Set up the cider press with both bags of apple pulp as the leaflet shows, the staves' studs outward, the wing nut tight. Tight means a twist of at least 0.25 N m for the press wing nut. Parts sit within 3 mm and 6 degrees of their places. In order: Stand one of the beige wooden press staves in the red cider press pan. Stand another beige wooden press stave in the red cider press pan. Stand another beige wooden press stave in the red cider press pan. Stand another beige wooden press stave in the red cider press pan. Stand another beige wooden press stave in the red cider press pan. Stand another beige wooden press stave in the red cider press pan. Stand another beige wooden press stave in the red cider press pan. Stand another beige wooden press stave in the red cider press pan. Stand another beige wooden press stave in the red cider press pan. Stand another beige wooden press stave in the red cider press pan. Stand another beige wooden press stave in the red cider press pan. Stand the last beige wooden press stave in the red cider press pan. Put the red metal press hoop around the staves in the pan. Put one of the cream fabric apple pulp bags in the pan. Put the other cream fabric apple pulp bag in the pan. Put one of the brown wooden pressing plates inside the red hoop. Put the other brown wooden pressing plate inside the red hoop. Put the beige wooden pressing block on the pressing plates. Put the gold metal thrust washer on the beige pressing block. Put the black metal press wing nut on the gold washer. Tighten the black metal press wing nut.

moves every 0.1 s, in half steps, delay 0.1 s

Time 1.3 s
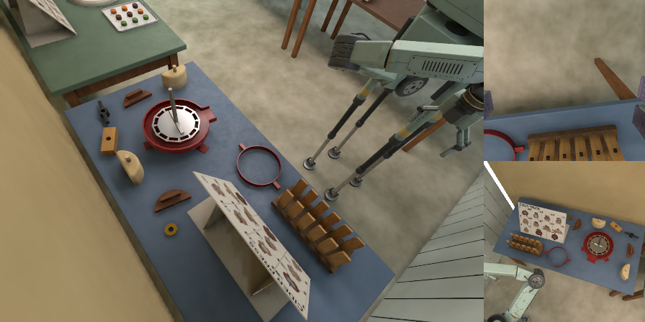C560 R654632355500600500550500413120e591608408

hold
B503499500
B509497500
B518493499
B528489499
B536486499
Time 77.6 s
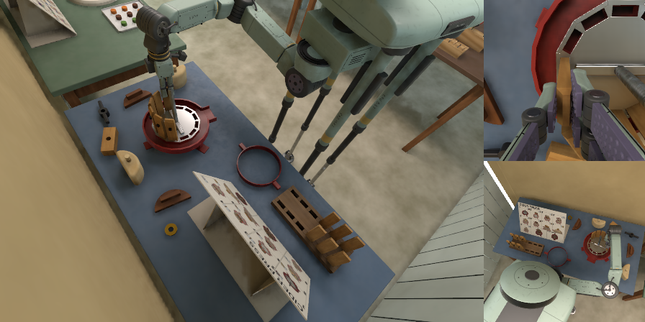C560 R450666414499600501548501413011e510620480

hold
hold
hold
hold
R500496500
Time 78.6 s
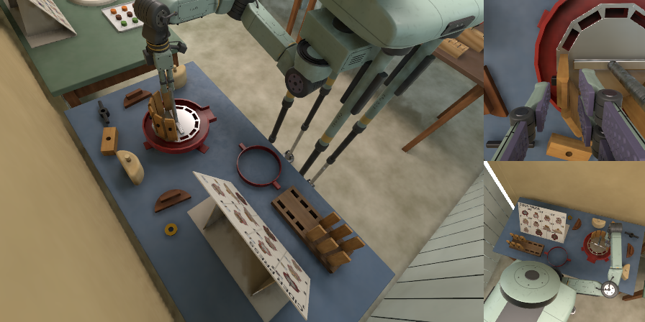C560 R452654413498600500547501412030e512613479

R601466486500522498500
R617490475500528500500
R618504458500530498500e538470517
R613510441500530498500e522464500
R608512428499532496500e491486485
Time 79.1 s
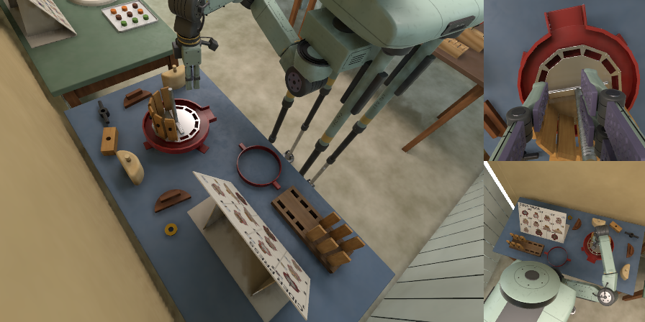C560 R480648406498600501526501403030e522604484

R604510418499530496500e472490471
R597510414498530498500e454494454
R590508411498530498500e437502439
R587510403497528496500e423506419
R583510402500528498500e424500403
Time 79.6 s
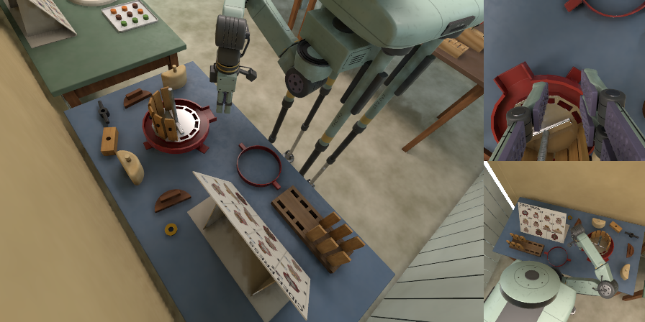C560 R507650383498600501498501400030e509603469

R586510399500528498500e429494386
R587512403498528498500e430508373
R587512403498530498500e436516362
R586512399498530498500e450514349
R585510396498528498500e467512341
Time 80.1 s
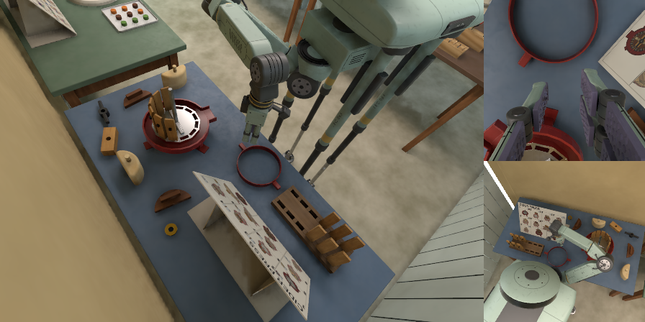C560 R529653356499600501471501404030e492603433

R585510396498528498500e482518336
R584510398498528498500e502512345
R586510397498528498500e517514348
R588510397498528498500e535504357
R586512399498528500500e545506367
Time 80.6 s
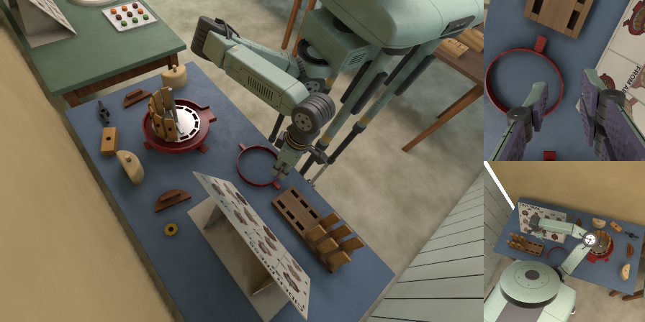C560 R553655328500600501447501415030e494605391

R585514406498530500500e551512378
R585516404498530498500e561506388
R579518403498528498500e569498403
R570522413496524501500e565502418
R559530427496518501500
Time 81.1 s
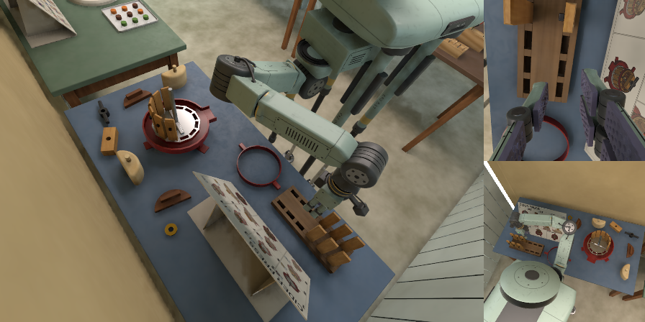C560 R573659305500600502428501431030e508606365

R538534454498512498500
R516532478498506498500
R505522493
R500512498
hold
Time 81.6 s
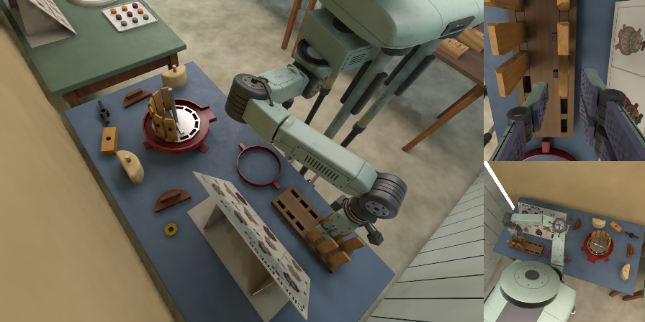C560 R582666294500600501422500438030e516609355

hold
R500500500
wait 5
R500502500
hold
hold
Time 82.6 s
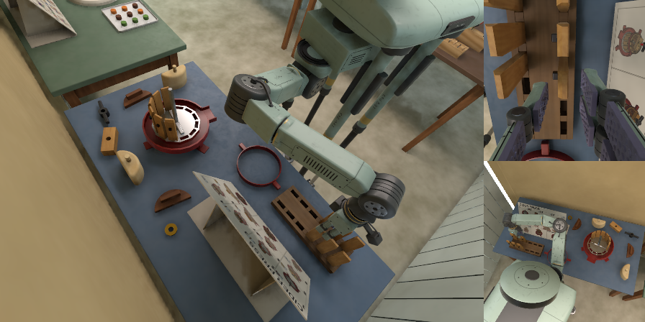C560 R582667294500600500422500438030e515609355

hold
R498516502
R499532504
R499544504
R499546504
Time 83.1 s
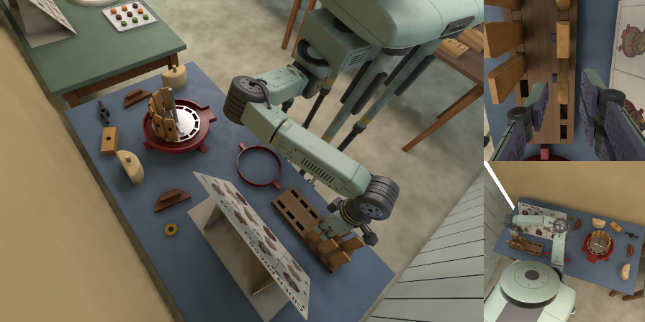C560 R582673295500600500422500438030e514612355

R500536500
R500522500
R500512500
R500506500500500500470
hold
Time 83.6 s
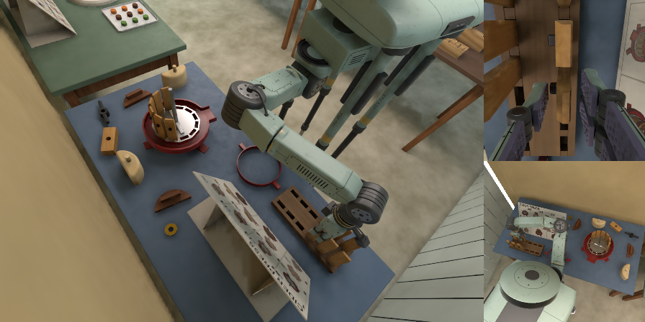C560 R582679295500600500422500438029e514614354

hold
hold
hold
hold
hold
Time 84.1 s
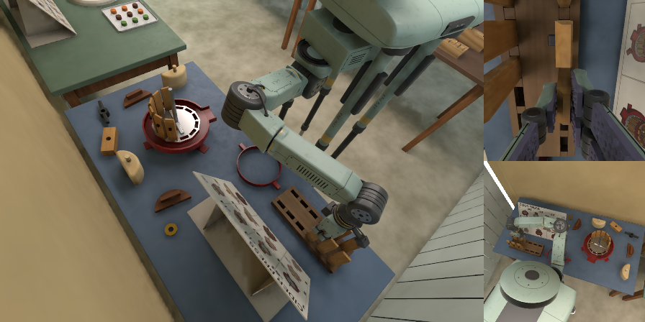C560 R582679295500600500422500438011e514614354

hold
R500498500
R500482500
R500466500
R498456502
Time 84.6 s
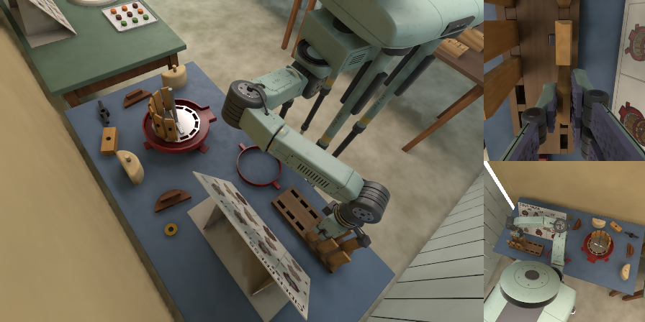C560 R582675295500600500422500438011e514613355

R493454507500498500500
R471456528500494500500
R447464553500490500500
R425470574500486500500
R414476582502482500500
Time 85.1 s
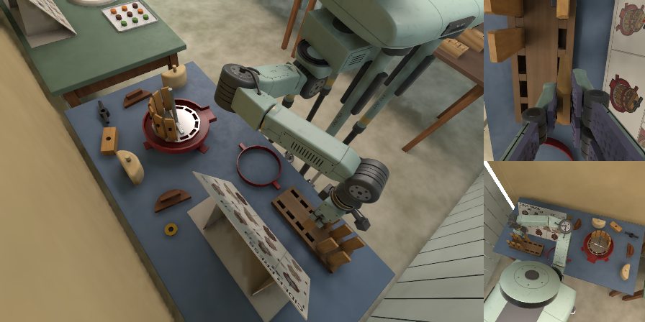C560 R571664305500600499426499432011e505608367

R409482587502480500500
R410486589502480502500
R407486588502482502500
R409484585502482500500
R413486584502480500500
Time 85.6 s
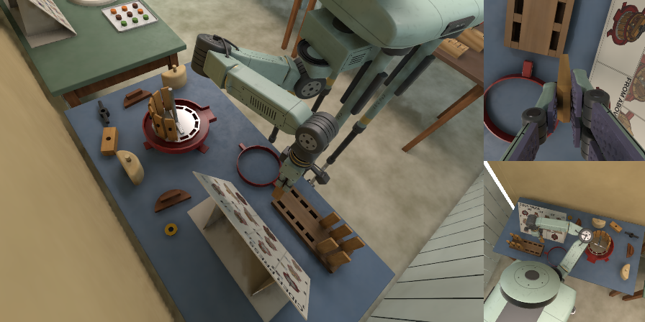C560 R546659329500600499440499420011e489612399

R415488586504480501500
R413488586504482501500e492506624
R410486589502482502500e507490639
R410484591500482500500e519494639
R408486593502480500500e533492638
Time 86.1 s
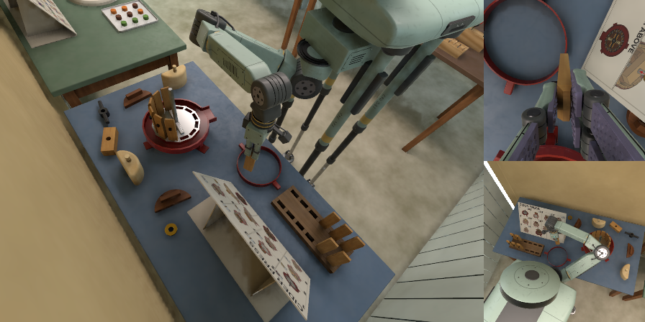C560 R522655354500600499455499411011e488614436

R408486592502480500500e543492626
R406484594502482502500e552490618
R404484594502482502500e560484606
R408486590500480500500e561486590
R410486589500480500500e555494575
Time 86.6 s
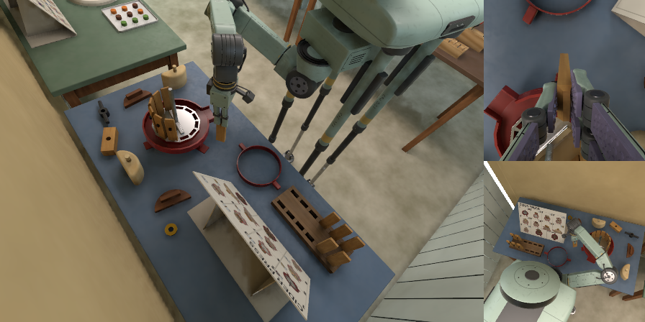C560 R497651379501600499472500404011e502612467

R408486592500482502500e553492563
R411486587502482502500e544492548
R409486587502480502500e536496536
R411492585500482502500e534492528
R412502583500482502500e525500524
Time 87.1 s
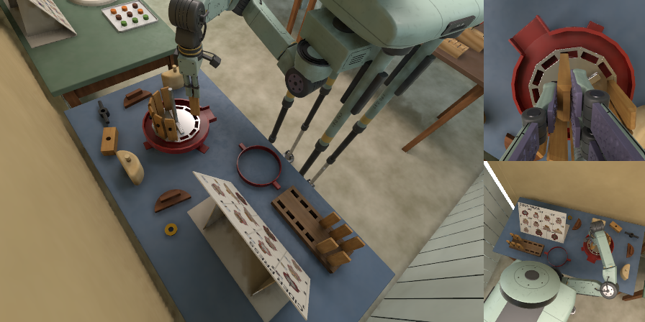C560 R475648401501600500488500401011e512612478

R424522572502484502500
R441540552502488502500e507514513
R465544529500494502500e512496510
R490532510e509496506
R500520500e503504504
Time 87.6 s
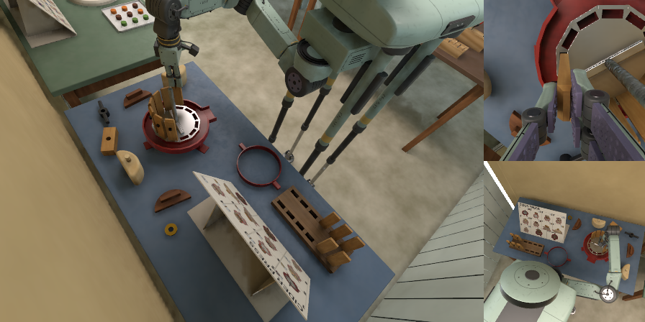C560 R460656415500600500499500400011e517613483

R500512498e500504502
hold
hold
R500500500
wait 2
R500504500
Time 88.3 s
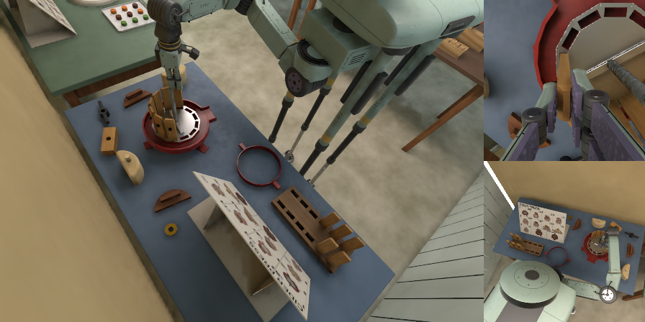C560 R459658415500600500499500400011e517613483

R500510500
R500512500
R500512502500500502500
R500512502
R500510500
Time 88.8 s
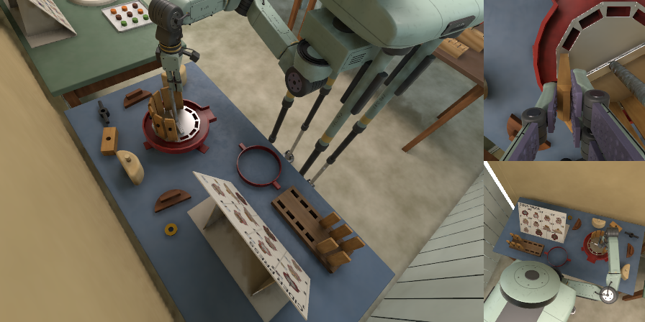C560 R459661416499600500498500400011e517615484

R500512500
R500512500
R500510500
R500510500
R500510500
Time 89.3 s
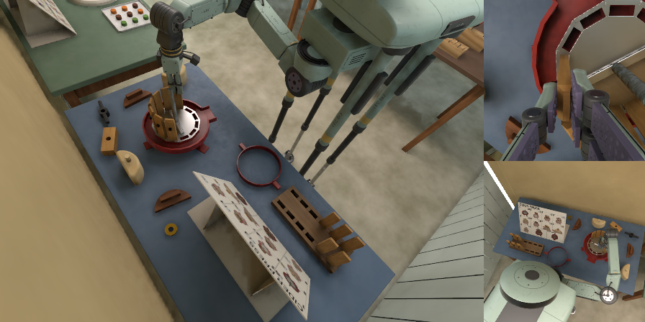C560 R459664416499600500499500400011e517616485

R502508500
hold
R500504500
hold
hold
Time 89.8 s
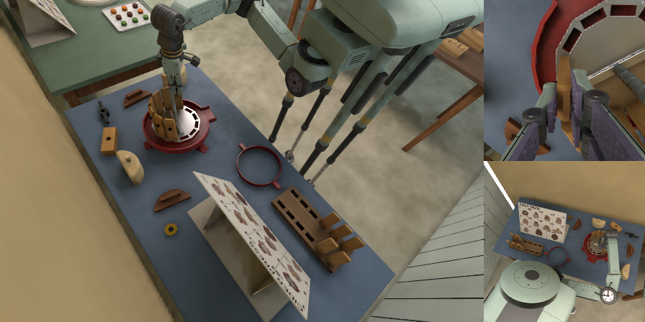C560 R459665416499600500499500400011e517617485

R500500500
hold
hold
hold
R500500500500500500515
R500500500500500500514
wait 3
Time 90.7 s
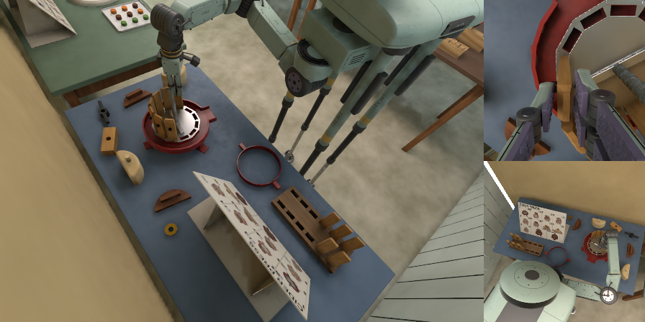C560 R459665416499600500499500400025e517617485

hold
R500492500
R500472500
R502456500500500500505
R509452494
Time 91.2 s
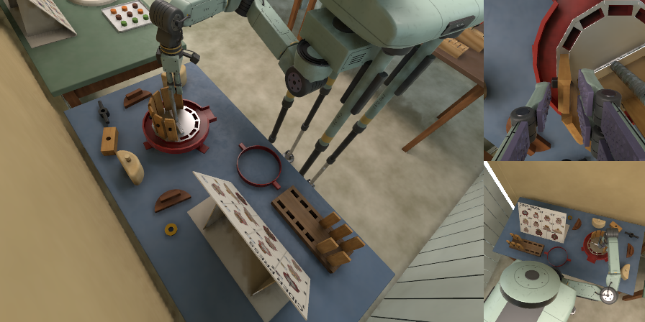C560 R460659416499600500498500400027e517614484

R525458483500504500500
R556468464500510500500
R584482449500514500500
R599494436500516498500
R605502430500518498500e507464486
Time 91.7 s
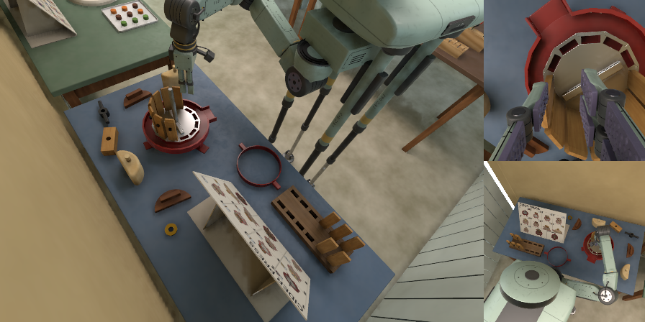C560 R477652405499600500489500401030e520607483

R610506425500520498500e492478481
R608506430500518498500e475494476
R610508429498518498500e461502467
R608508430498518498500e457498456
R604508429499518496500e445500439
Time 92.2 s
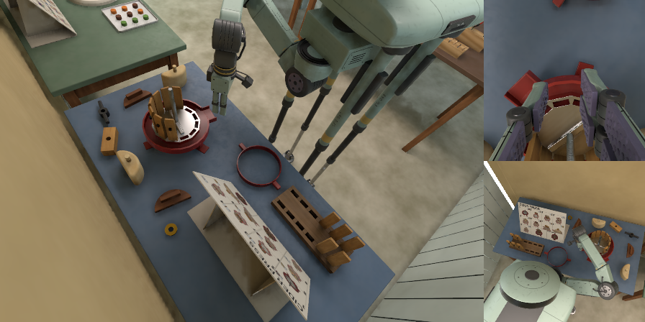C560 R506653385498600500472500404030e513603475

R604506427499520496500e432508422
R600504427498520498500e428508404
R599504425498518498500e433500389
R601504423500518498500e433506366
R599504423500518498500e444508352
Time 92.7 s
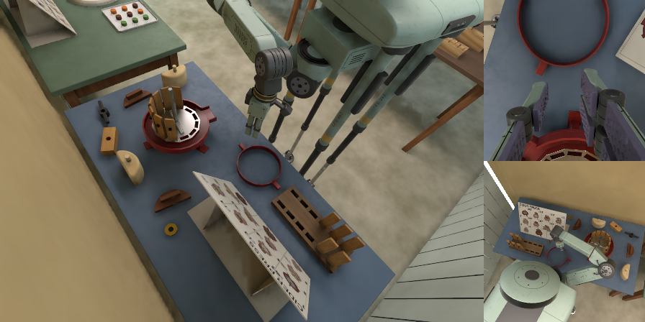C560 R531655367498600500457500410030e499602454

R601506421498518498500e455514334
R602506417498518498500e474514326
R597508414499518496500e497510329
R592508410498518498500e517512336
R590506407498518498500e530516341
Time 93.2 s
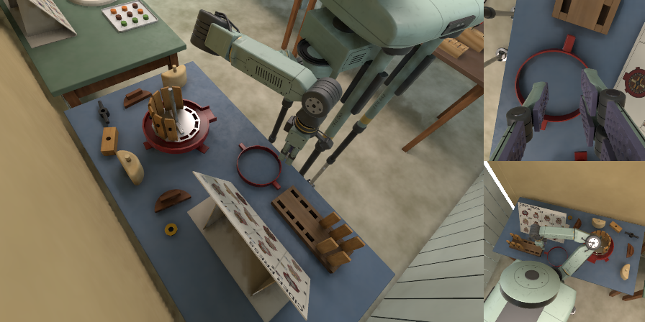C560 R560656343499600501441500420030e491605400

R587504405498518498500e545512357
R587506405498518498500e557502375
R589508405498520498500e565516377
R586510410498518498500e569514393
R583516416498518498500e574504408
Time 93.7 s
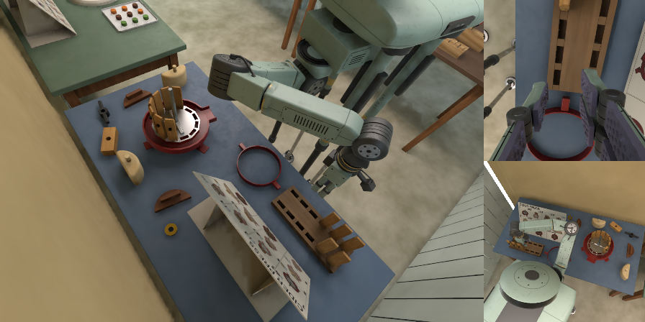C560 R584658318500600501428501431030e508607364

R569524427498516498500
R552530443496510499500
R530532466496506501500
R511526486
R501516496
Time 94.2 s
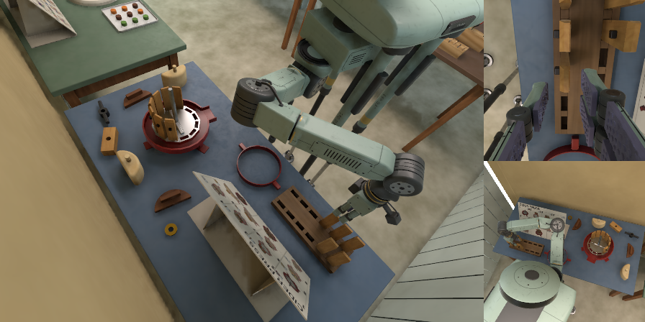C560 R596665305499600500422500438030e519609352

R498508498500500498500
hold
hold
hold
R500518502
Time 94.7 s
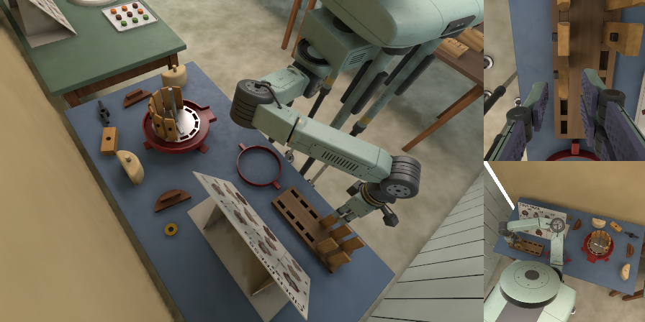C560 R596666305500600500422500438030e519610352

R498536502
R498546502
R498546502
R498536500
R500522500
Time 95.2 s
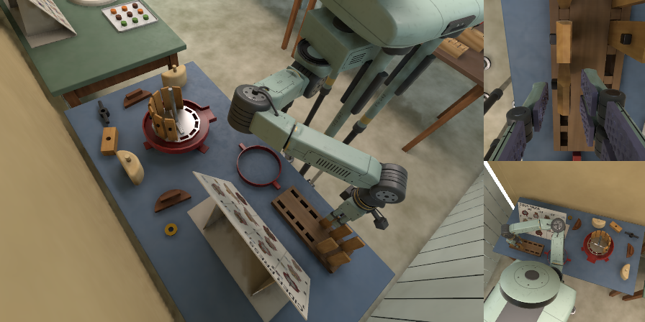C560 R595677306500600500422500438030e517614351

R500512500
R500506500500500500470
hold
hold
R500500500
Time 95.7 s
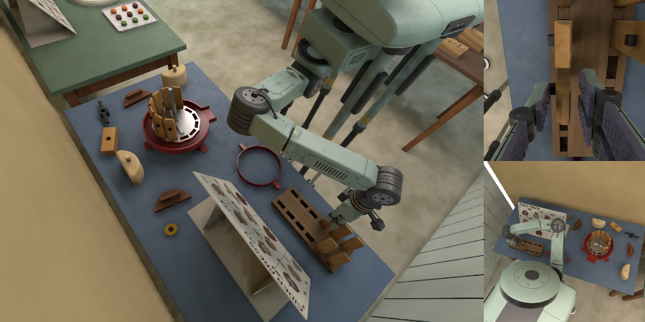C560 R595679306500600500422500438020e517615351

hold
hold
hold
hold
R500498500
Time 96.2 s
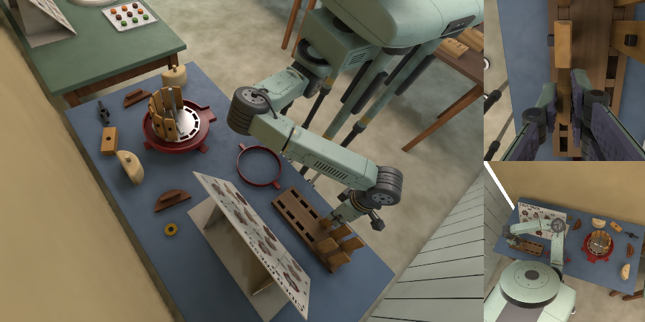C560 R595679306500600500422500438011e517615351

R500482500
R500466500
R498456500
R491456506
R464460525500498500500
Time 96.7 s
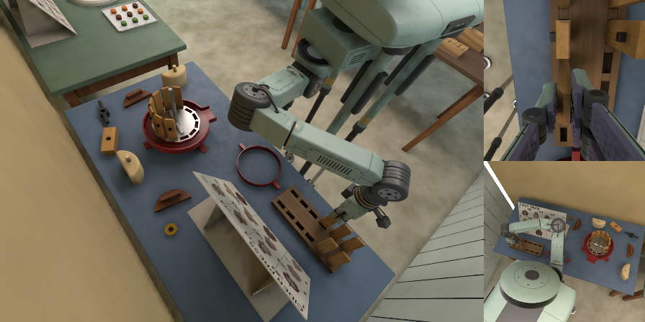C560 R595671306500600500422500438011e517612352

R436464549500494500500
R416472570500492500500
R406480582500492500500e419508597
R401486587502492500500
R399488587502492502500
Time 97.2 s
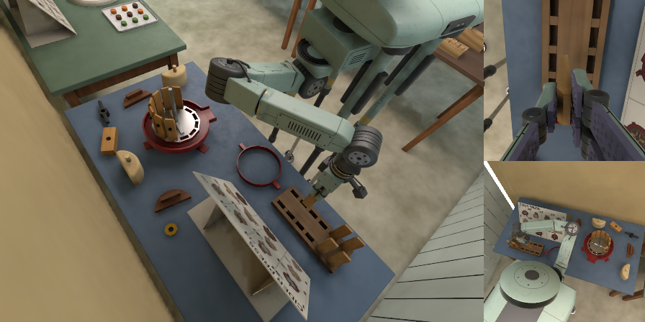C560 R572663325501600499426499433011e498611376

R397488590502492502500
R397488590502492502500
R399490585504492501500e465516642
R400490583504492501500e481502653
R401488587502492500500e498498664
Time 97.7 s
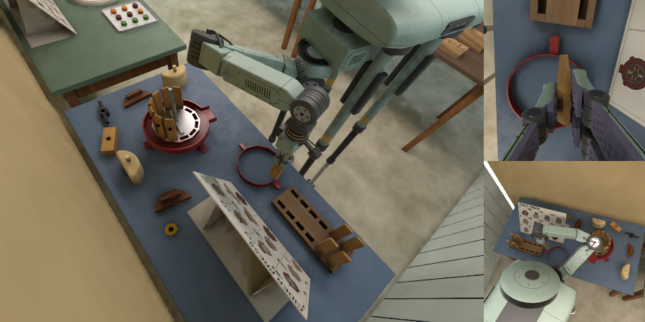C560 R545660348500600499431500427011e485616415

R401486587502490500500e516496664
R399488587502490502500e534492661
R399490585502492502500e550488651
R398488583500492502500e562488639
R400488583500492502500e566492619
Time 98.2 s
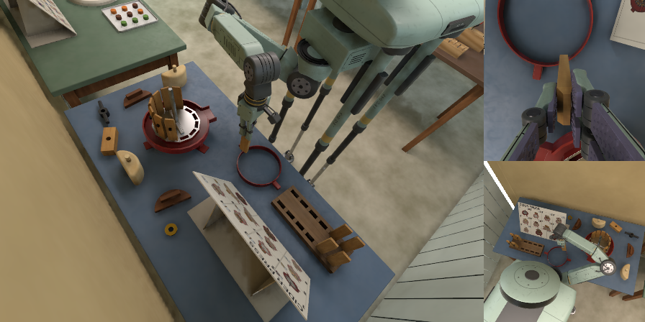C560 R518657372501600499437500422011e496615458

R400488583502492502500e562498600
R397486586502492502500e568490586
R398486583500492500500e565486569
R397486586500492502500e560484555
R402492581502492502500e540498539
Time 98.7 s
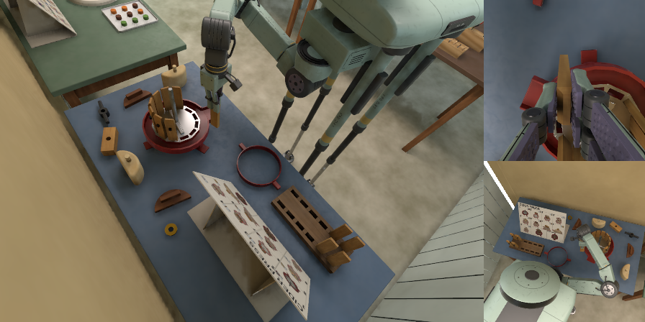C560 R490653395501600499444500417011e513613480

R403498578502492502500e536490528
R408506573500492502500e527492521
R426512561500494502500
R452520538500496502500
R476524515
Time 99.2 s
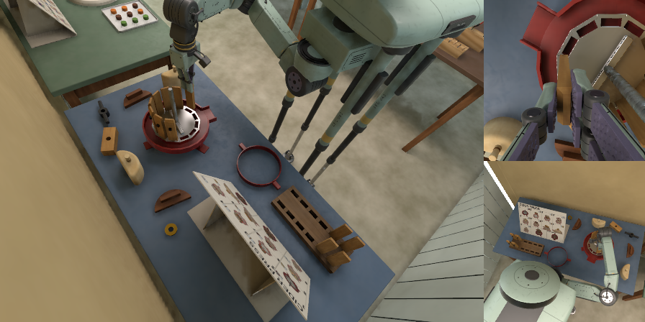C560 R469655412501600499449500414011e518615485

R493518504
R500510500
R500504500
hold
hold
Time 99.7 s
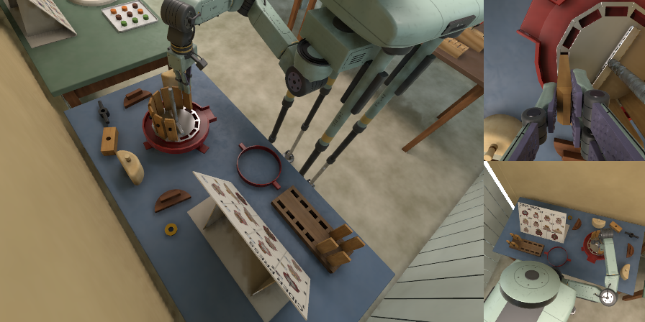C560 R469658413500600500449500414011e518616486

hold
R500504500
R502510500
R502512500
R500512500500500502500
R500512500
